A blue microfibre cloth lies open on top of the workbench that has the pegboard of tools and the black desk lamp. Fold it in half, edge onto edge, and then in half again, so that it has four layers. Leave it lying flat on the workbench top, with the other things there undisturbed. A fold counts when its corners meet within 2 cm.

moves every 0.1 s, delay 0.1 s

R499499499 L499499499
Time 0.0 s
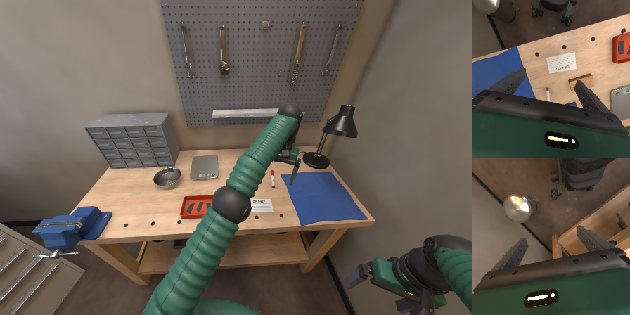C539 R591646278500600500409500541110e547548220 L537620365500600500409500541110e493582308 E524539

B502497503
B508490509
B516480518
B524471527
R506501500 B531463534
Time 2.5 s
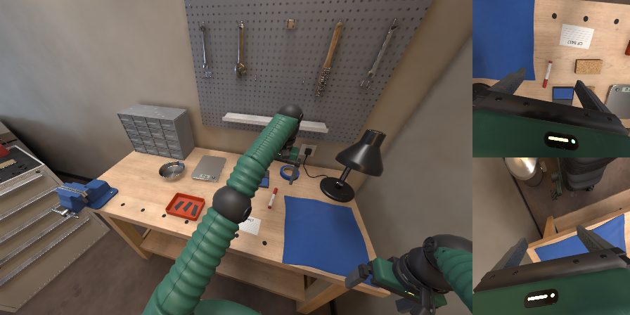C539 R591646279500600500409500541110e547548221 L537620365500600500409500541110e493583309 E524539

E492503
E468513
E435527
E404541
E384550
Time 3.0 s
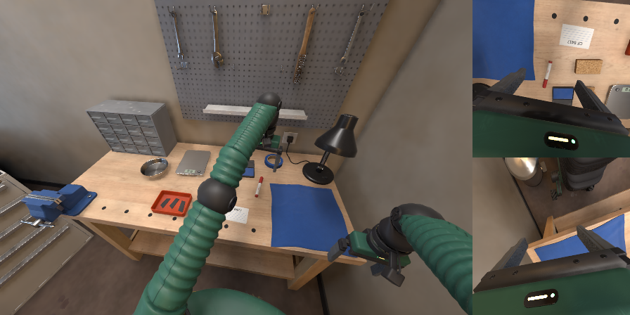C543 R582645294500600500403500525110e548547230 L514618371500600500403500525110e481581307 E515542

E381551
E395545
E426531
hold
hold
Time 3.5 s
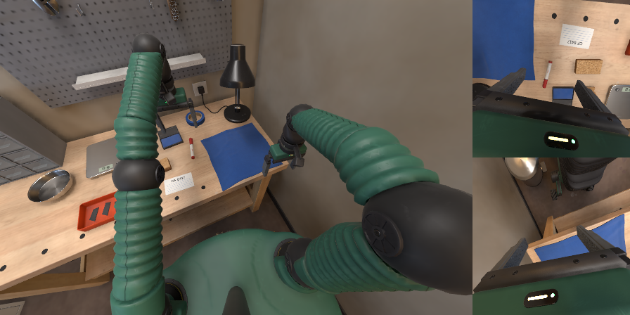C556 R537640332500600500404500470110e541543259 L438614362500600500404500470110e443577290 E483556

hold
hold
hold
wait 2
R500498501501497500500 L503501496500502500500
R500498503501493501491 L506504493500506501491
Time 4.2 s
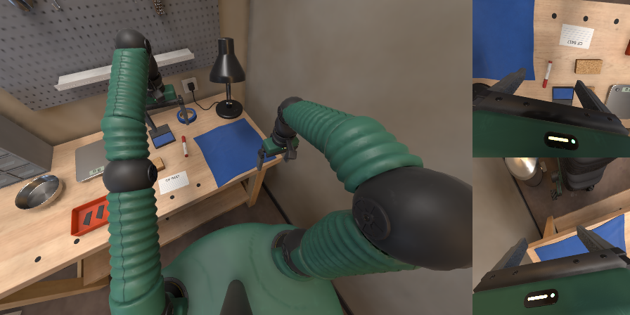C557 R533640334500600500406500467110e541543261 L434614360500600500405500467110e441577289 E481557

R501499506502487501500 L512508489501511501500
R501499509503481502484 L517512486501515501481
R501499513503475502500 L521516482501519502500
R501498516504471503490 L524518480502523503491
R501498517505470503500 L526520479502524502500
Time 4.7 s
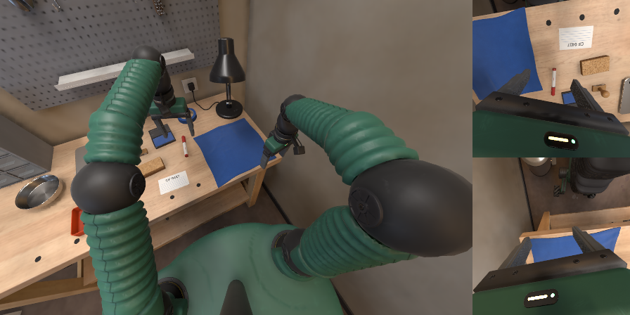C557 R534640339496600503421499438085e541543264 L442621354497600501400497493084e445563277 E481557

R502498515505470503491 L526520479501524502491
R501498515505469503500 L526520479501524502500
R501499516504469503490 L526520479501524503490
R501500516504470502500 L525520479500524503500
R501501515505470502491 L526520480500524502491
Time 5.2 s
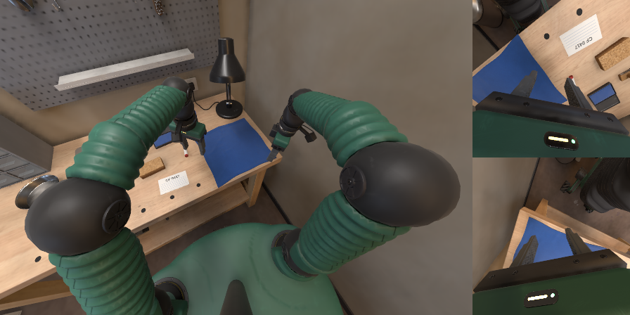C557 R534640348488599506466501406063e541544270 L456633343494600505407492536063e449553264 E481557

R500504515505470503500 L526520480501523502500
R501508515505470503491 L525519479501523502490
R501512515505470503500 L526520479501524502500
R501514514505471503493 L525520480501523502494
R500513513504473503500 L523518482501521502500
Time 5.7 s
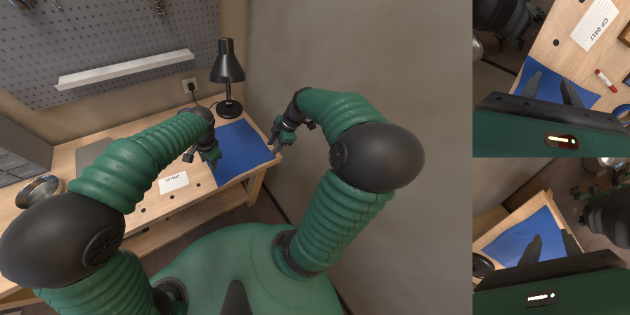C557 R535645357479598504519509402038e542546280 L470644334493599510431488572038e452550257 E481557

R500511511504477502497 L520514484501518501497e499499498
R500508507503484501500 L514510488500513501500
R499504504502490501500 L508506492500508501500
R500500501501495501500 L503502495500504500500
R500499500
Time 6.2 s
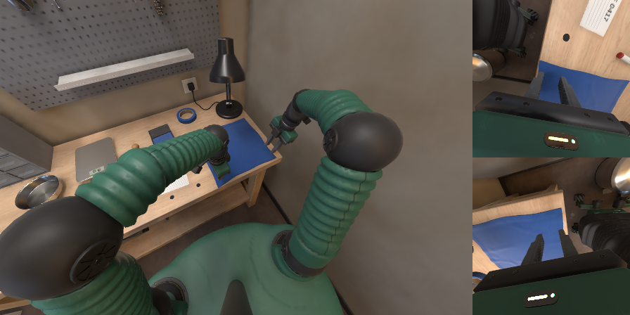C557 R535650361475597501548514413035e544550289 L478651328493599512451486586035e452549255 E481557

hold
L499499499
hold
hold
R500498498
R499496497 L499497498
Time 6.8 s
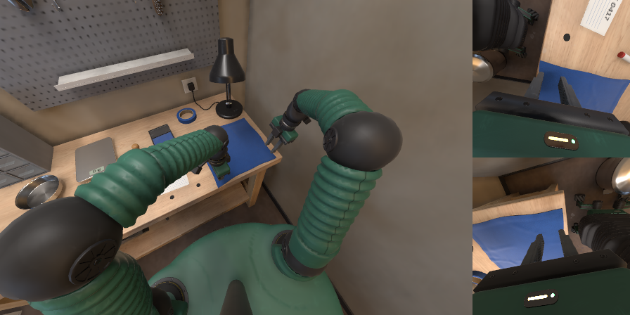C557 R535650361475597501549514414035e544550290 L478651328493599512452486586035e452549255 E481557

hold
hold
hold
hold
R501505498499500499500 L501505497499500499500
R502512496498500498500 L502512496498500499500
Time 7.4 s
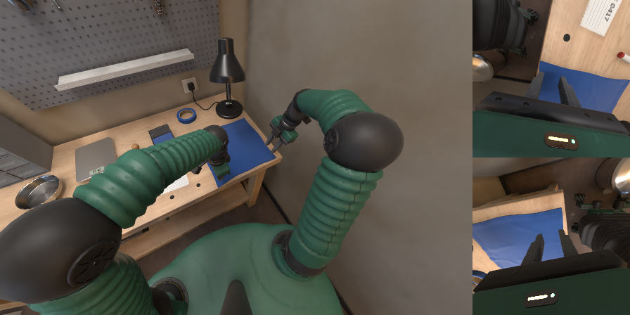C557 R535650361475597501549514414035e544550289 L478650327493599512452486586035e452549255 E481557

R504522494497500498500 L503523494496500498500
R505529494496500497500 L504530494496500497500
R505530494496500497500 L504530494496500497500
R503525495497500498500 L503524495497500498500
R502516497 L501516496
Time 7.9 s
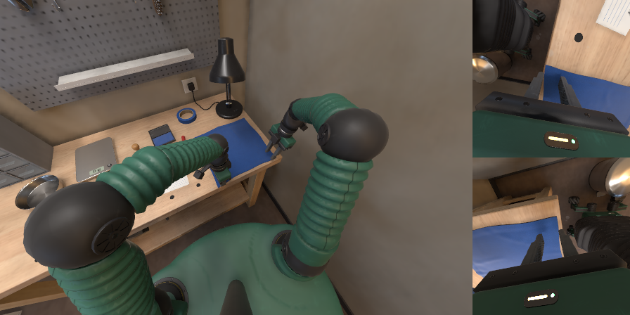C557 R537662359479598495549507413035e544553296 L479663325497600506451493587035e452552261 E481557

R500508498500500500493 L500509497500500500492
R499502499 L499503499
R499500499500500500490 L498501500500500500490
R499500500
R498500501500500499490 L498501501500500500491
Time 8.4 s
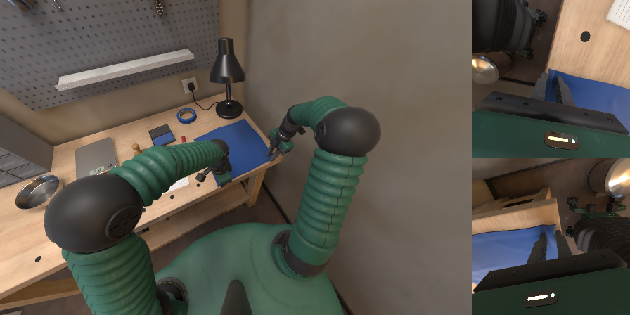C557 R538667359479598495549506413020e545555299 L480667325497600505451494587019e453554265 E481557

R498500502 L497501501
R498501501499500500495 L497501501499500500495
R498501502499500500495 L497501502499500500495
L497502502
R498501501
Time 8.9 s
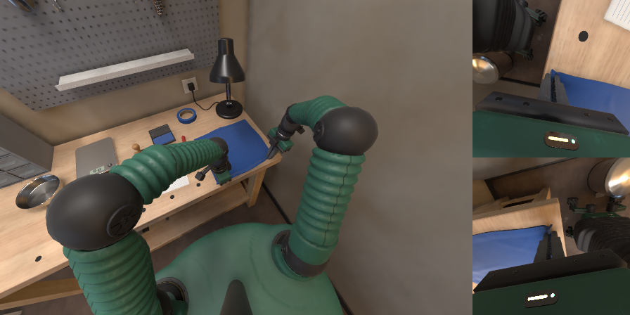C557 R537667360480598494549505413005e544556300 L479667326497600505451495587006e452554266 E481557

hold
R498501501500500500490 L498502501500500500490
hold
hold
hold
R500496499 L499498498
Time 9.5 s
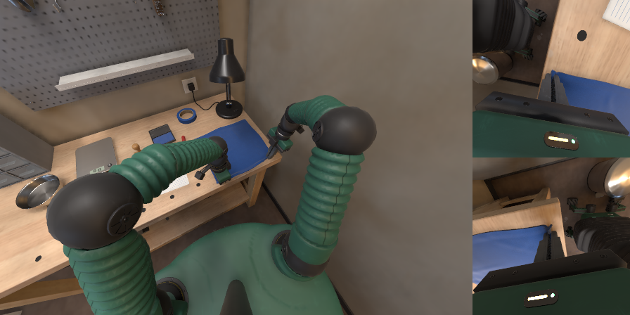C557 R537667361480598494549505413004e544556301 L479667327498600505451495587005e452554266 E481557

R500489498 L500492497
R502478495 L501480494
R503467491 L503468491
R505459487 L505460487
R507456485499500500500 L506457485499500499500
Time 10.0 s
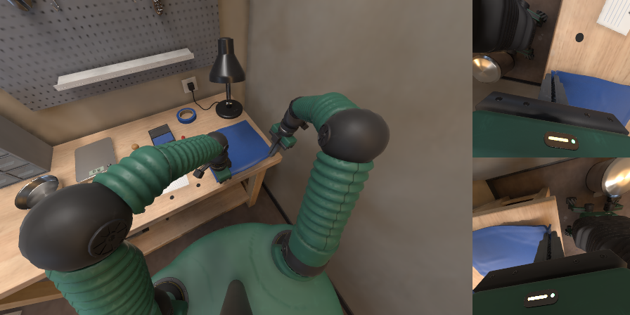C557 R538657357480598494549505413004e544552294 L480657324497600505451495587004e452552260 E481557

R508455485498500499500 L507455485498500499500
R507456485497500499500 L507456485497500499500
R505465488 L506466487
R504477491 L503477491498500499500
R502488495 L502489495
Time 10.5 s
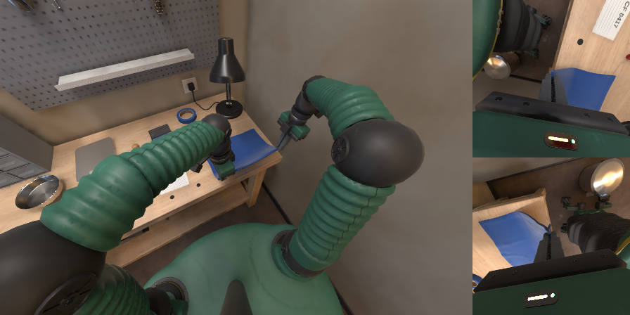C557 R542637351481598492549503413004e544547283 L484638318499600503451497587004e452547249 E481557

L500496499
hold
hold
R499499499500500499500
hold
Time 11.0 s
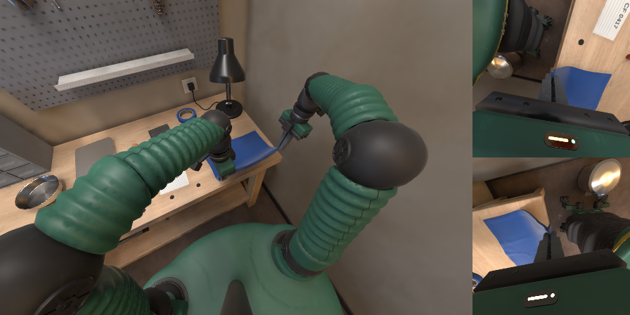C557 R542635351481598492549502413004e544547282 L484636317499600501451499587004e452546248 E481557

R499498499
hold
hold
R498498504 L497498504
R495498511499500499500 L495497510499500499500
R491498521497499499500 L491498521497499498500
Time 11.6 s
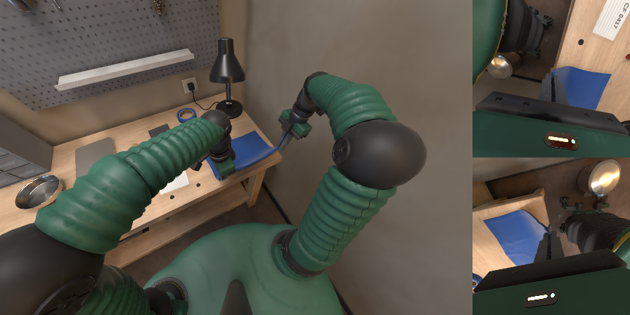C557 R542635352481598492549502413004e544547283 L484636318499600502451498587004e451547249 E481557

R488499530497499498500 L488499531495499498500
R484502537497499498500 L484502537495499497500
R482507539497499498500 L482507538496499497500
R480513536498500498500 L480513536497499498500
R480518533499500499500 L480518534498500498500
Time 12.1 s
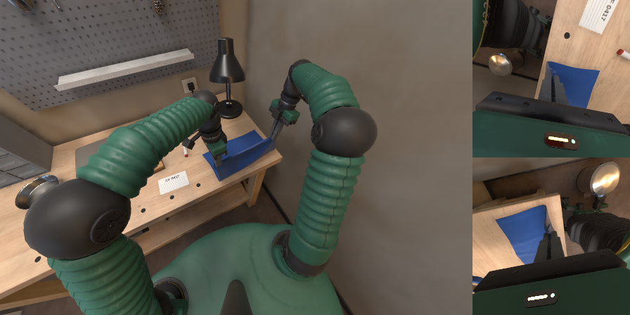C557 R536636365484598486550496414004e542556300 L478636331503600494450506586004e449554265 E481557

R481522531 L481522531499500499500
R482524528500500500500 L482525528
R485526525 L484527525500500500500
R487527521 L486527521
R489526516 L490526516
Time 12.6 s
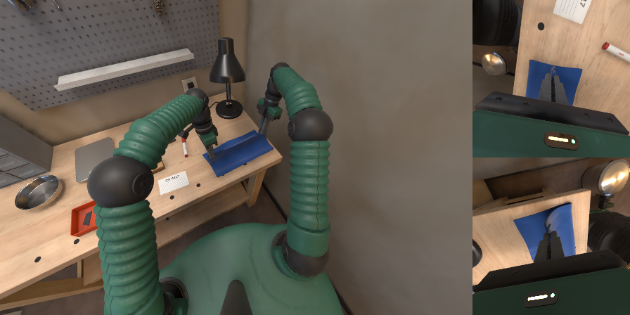C557 R527647382486597483551492414004e539572317 L469648348505599490450511586004e447567281 E481557

R491524513 L492524513
R494520509 L494520508
R496516505 L495516505
R497510502 L497510502
R498505500501500500514 L498505500501500500514
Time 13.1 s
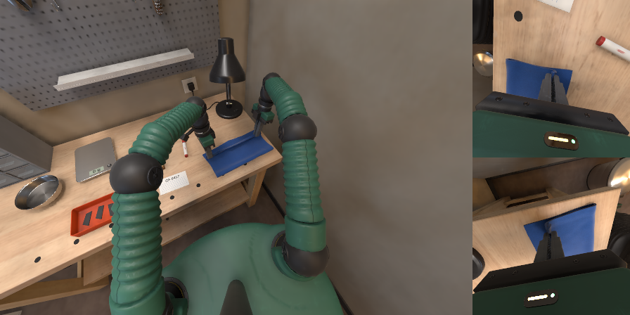C557 R522661390485597483550493414004e537582324 L464662356505599491450511586004e446575287 E481557

R499500500501500500505 L499501500501500500506
R499498500500500500519 L498500501500500500514
R498498501 L498499502
R497499503501500500513 L497499503501500500515
R496499508506500503500 L493498506503500501500
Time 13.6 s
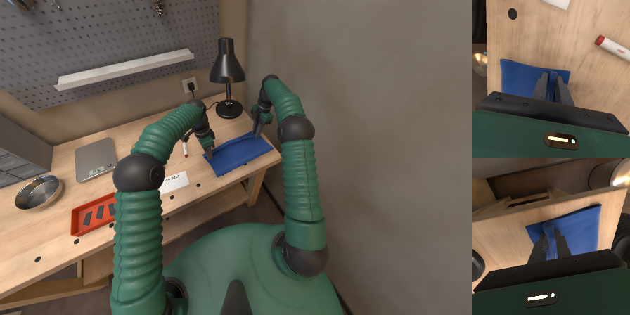C557 R521663391485598484550493414023e537584325 L463663358505599491450510586024e446577289 E481557

R495498513510500506500 L489497509506500503500
R495497516513500507500 L487497511508500504500
R495497517515500508500 L486498512508500505500
R495499516514500508500 L487499512507500504500
R496501513511500506500 L489502510506500503500
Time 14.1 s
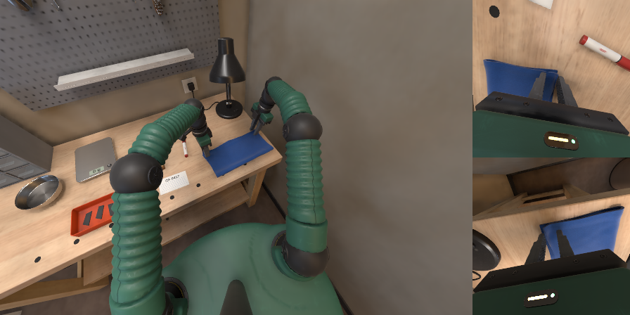C557 R519663399476597500550513415026e540578322 L458663363500600501450499587026e446575287 E481557

R497503507506500503500 L493504506
R498504503 L497506502
R499503500
R499501499
L499499499
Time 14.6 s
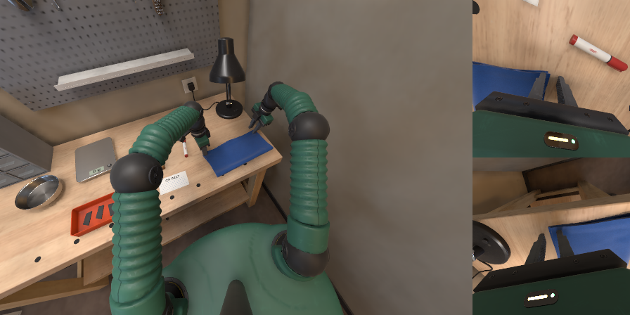C557 R518665403470595510549524416026e543577321 L455666367497600506450494586026e445576288 E481557

hold
hold
hold
R499497499 L499495499
R499493498500501501505 L500491498501499500504
R496488493500504501500 L502487496503496500500
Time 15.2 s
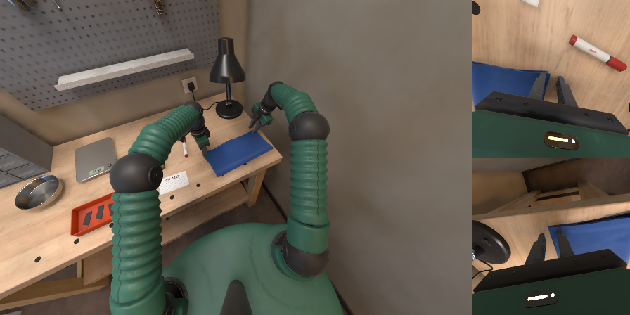C557 R518664403470595510549524416026e543577321 L455665366497600506450494586026e445576288 E481557

R492483487500507501500 L504484492504493498500
R485482478499512502500e489475480 L507483487507488496500
R479484471499518503503 L510485483510483495503
R475487465499522504500 L512488480513478494500
R473490461498525504503 L513490477514476493504
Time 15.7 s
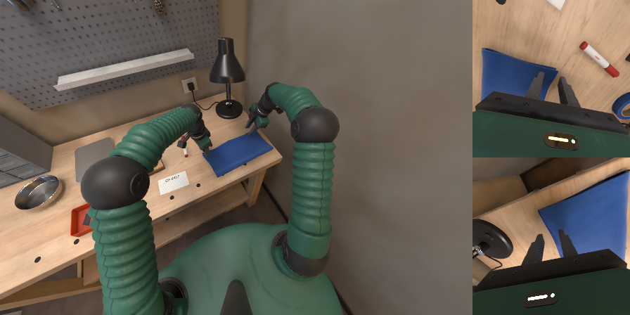C557 R511658393469594516529525407034e539566312 L459658361500598518433487573033e446565278 E481557

R473491460498526504500 L514491476514475493500
R475492463498524504500 L513492479513477494500
R484495476498515503500 L508494486508485496500e505489480
L503497494503494498500e494497495
Le489501503
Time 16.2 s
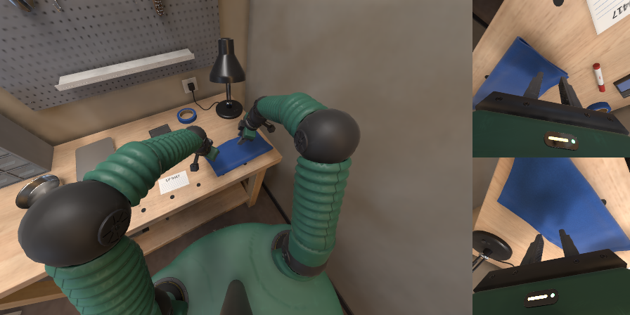C557 R500654378471592525491523403037e534553295 L465655353499593538410482541037e451552262 E481557

R498499500500501500503 L500500501500499500505e489501503
R488497488499509502500 L504497493505492498500
R477495476499517503500 L508495484510483495500
R481495478499515502500 L507494485509486496497e508492483
R492496489 L503496492504494498500e496498496
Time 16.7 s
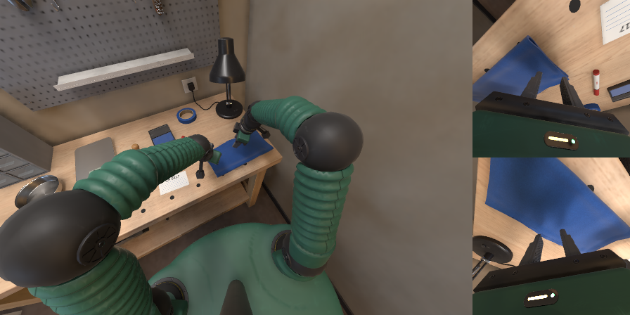C557 R494654372472592527476521405040e532551290 L467654349496589545405483525042e450550257 E481557

Le488502504
L499501502e486503506
Le485503506
L500498498e485503506
Le487503505
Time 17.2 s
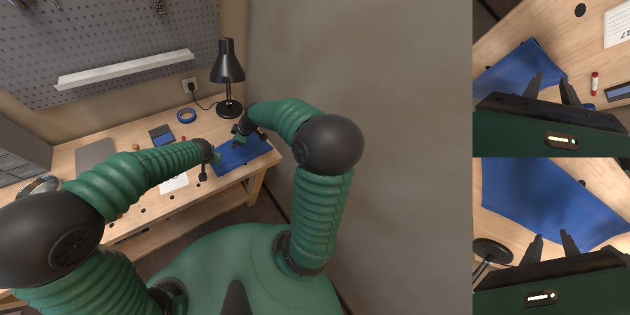C557 R494654372473592528473520406040e531550288 L467654349496588546404484522039e445550257 E481557

Re507501503
Re512501505
Re514501505
Re513501506
Re513502506
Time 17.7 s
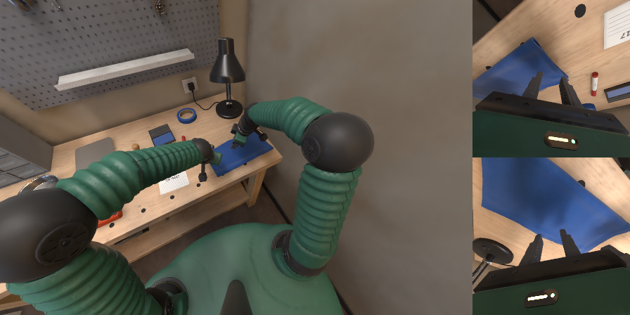C557 R494654372473592528473521406040e535550289 L467654349496588546404484523039e442550258 E481557

R497499498500502501500e511502504 L500498498501498500504
R484499493500510502500e498500498 L503499493506490497500
R469499486499519503500 L506498488511481495497
R460500483499525504500 L507499484514476494500
R457501485499527505500 L506500484515474493500e516498494
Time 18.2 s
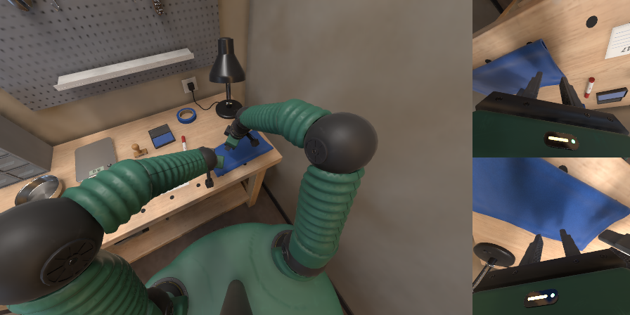C557 R485654368475592532456518412040e535550289 L469654346491584554401487503040e447549254 E481557

R457502488498527505500 L505501486515474493500e507502504
R458502489498526504500 L505501488515475493500e503505512
R462502490499523504500 L505501488514477493500e504507515
R467501490499520504500 L505500489512480494500e506507515
R476500492499515503500 L505499491509486496500e507506512
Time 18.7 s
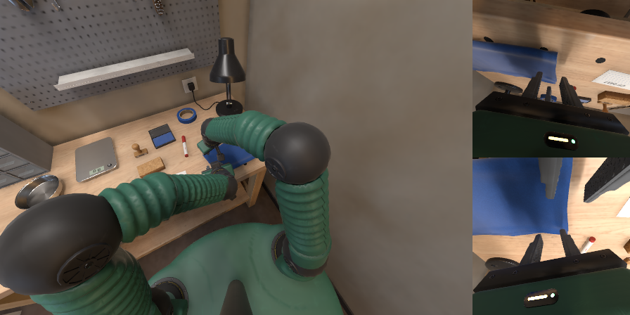C557 R465656363483591538421511439040e519551285 L472655339474570566409504460040e452549256 E481557

R485500495500510501500 L502499494505491498500
R493500497
hold
hold
R500498499500500501500 L501499499
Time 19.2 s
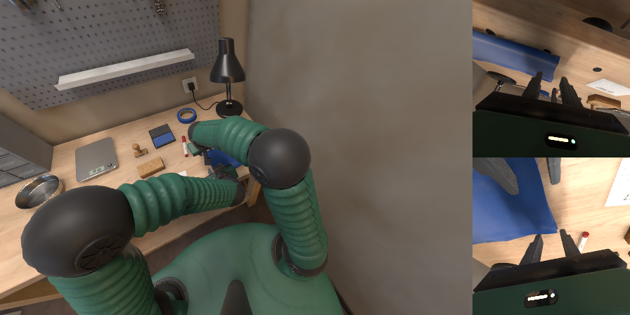C557 R459656361487591539414509450040e513553285 L473655338468567567414509450040e454551259 E481557

hold
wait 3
R501499499
hold
R501499500
hold
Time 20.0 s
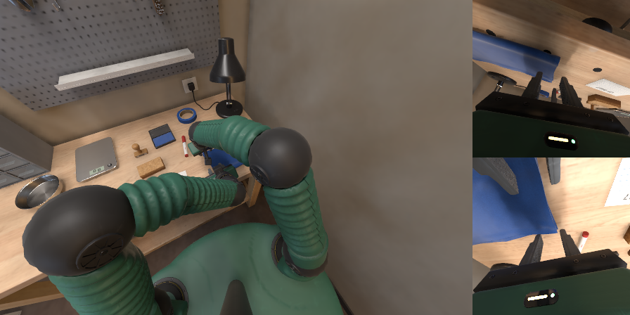C557 R459656361486591539414509450040e513553285 L473656338468567567414509450040e454551259 E481557

hold
hold
R500502499 L501502500
R501507500 L502507502
R501513501 L503513505
R501517502 L504517507
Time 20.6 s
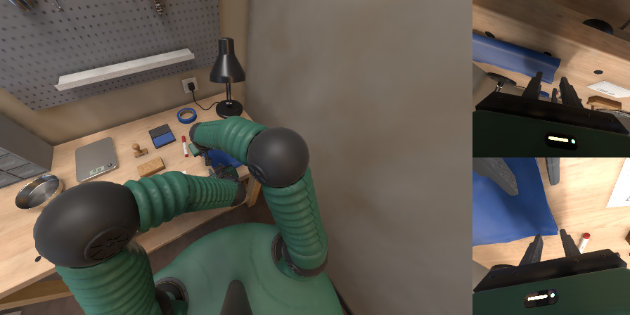C557 R459659362486591539414509450040e513554286 L473658339468567567414509450040e455552261 E481557

R501516501 L503517505
R501513499 L502513502
R500508498 L501508499
R500504499500500500492 L501504498501500500491
R501502499 L501502499
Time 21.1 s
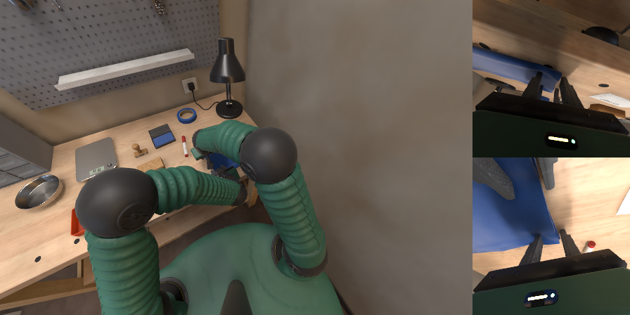C557 R460666362486591539414509450039e510556288 L474665341468567567414509450040e456557269 E481557

R501501500500500500490 L502502500499500500484
R502501501 L501502500
R502502501500500500490 L501502500499499500490
R503502501500500500490 L502502501
R502502501499500500493 L502502501499500500494e496504506
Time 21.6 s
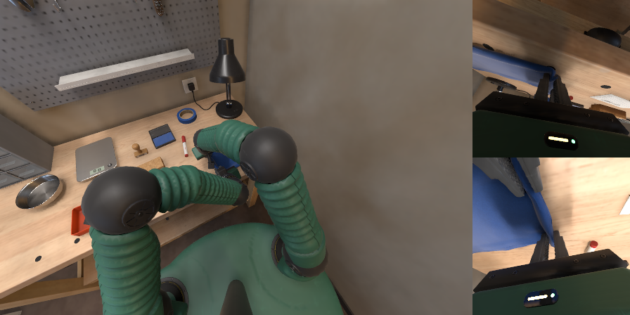C557 R461666363487591540414509450013e510556289 L476665342468566568414509450013e457558270 E481557

R503502501499500500493 L503502501499501500494
R503502502 L503503501
hold
hold
hold
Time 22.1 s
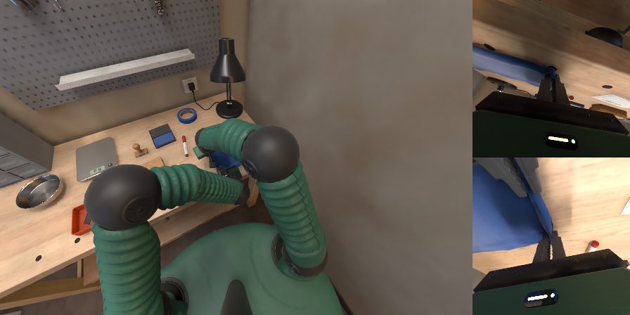C557 R462666364486591539414509450007e511556290 L476665343468566568414509450008e457559272 E481557

Le495504505
Le487507511
Le481511516
Le478514518
Le477517519
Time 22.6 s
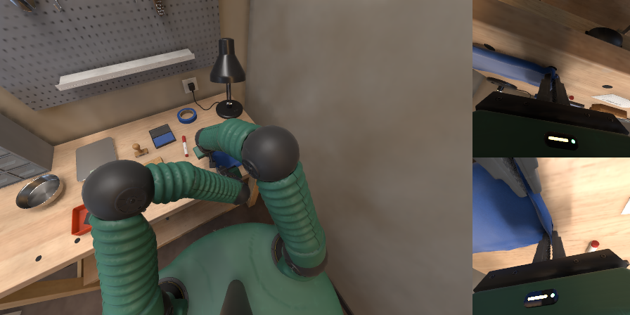C557 R462666364486591539414509450007e511556290 L477665343467566568414509450008e452561275 E481557

Le478517517
R500498500 L500499499
R498492498 L498493497499500500500
R494483496500500501500 L494484495e492489488
R490475494 L491476493499500501500
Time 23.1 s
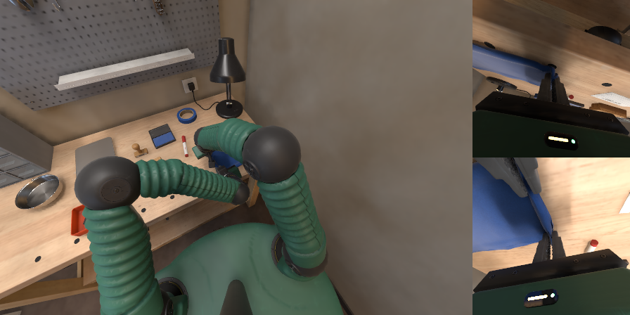C557 R461664363487591539414509450007e511556288 L476663341468566567414509450007e444565279 E481557

R487469492500500501500 L487470491499500501500
R484468490499500501500 L485468489499500502500
R481466488499500502500 L481466488499500502500
R479465487499500503500 L479465487498500502500
R478465486499500503500 L478465487498499502500e500477450
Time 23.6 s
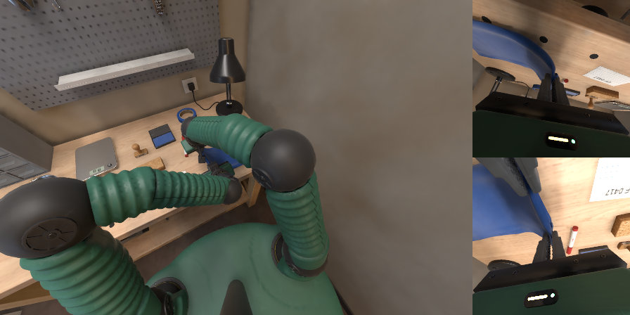C557 R453649358484591538414506450007e514552283 L468648337466567567413506450007e440553263 E481557

R479468487498500502500 L480468487498499503500e508481450
R485476491 L485476490e514486457
R490485494499500501500 L491485494
R495492497 L496493497
L499497498500500501500
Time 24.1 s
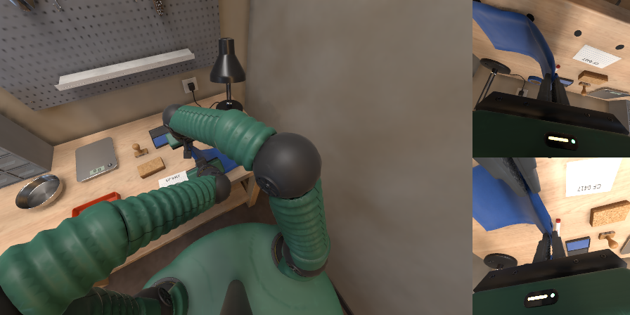C557 R445636354482592536414502450007e515551281 L460636332464567565414503450007e445544240 E481557

L500498499
hold
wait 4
L501499498
hold
L501498499
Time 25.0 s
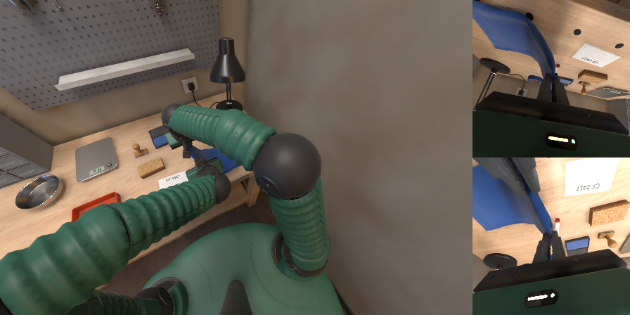C557 R445636354481592536414502450007e515551280 L460635332464567565414502450007e446544238 E481557

L501498499
hold
hold
R503499501 L503498501
R507499505500500501500 L508498504
R514499511500500502500 L516498511
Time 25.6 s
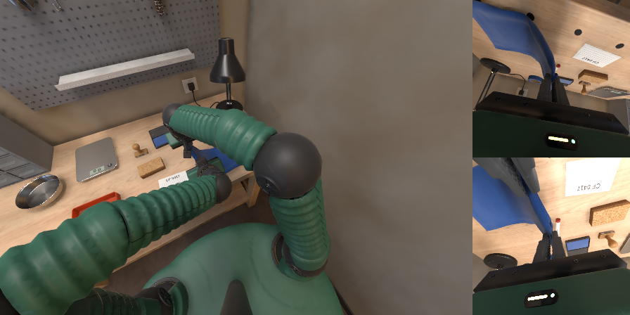C557 R446636354481592536414502450007e515551281 L461635333464567565414502450007e445544239 E481557

R522499518499500503500 L525499519499500501500
R530500522498500503500 L533501524
R534502525498500503500 L537504526
R536506524498500504500 L539507524500500501500e512526549
R537511522499500504500 L539510522e517528544
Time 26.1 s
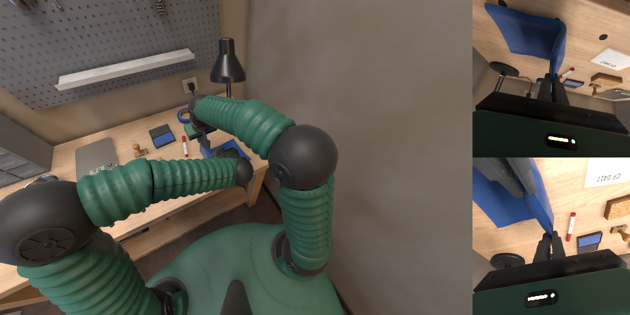C557 R459637365477591533414496450007e520550283 L475637344463567564414500449007e442552261 E481557

R536515520499500503500 L537515520e521528538
R534519519499500502500 L535519518
R530522517499500502500 L531522516
R526524514499500502500 L527524514
R521524511 L523524512
